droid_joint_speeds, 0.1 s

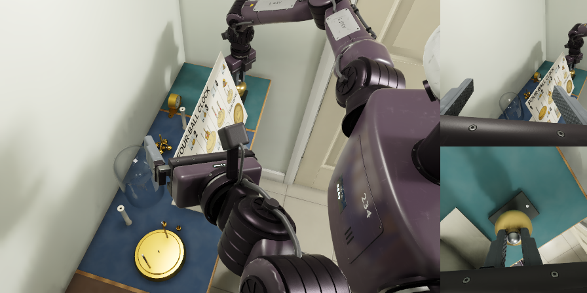R joints 22 88 -51 63 -63 11 -64, 304 -680 99, 0 0 -100, -76 -66 0, 19. L joints 86 44 -41 132 -64 -3 -77, 402 -47 592, 42 -83 -36, -90 -34 -27, 110. Torso joints 850. Base. Camera 347 255 1017, 2 -57 -82, -100 -3 0

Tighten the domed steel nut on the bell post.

[-0.10, 0.01, 0.09, 0.02, 0.01, 0.02, 1.93, 0.92, 0.00, 0.00, 0.00, 0.00, 0.00, 0.00, 0.00, 0.00, 0.000, 0.000, 0.000, 0.00]
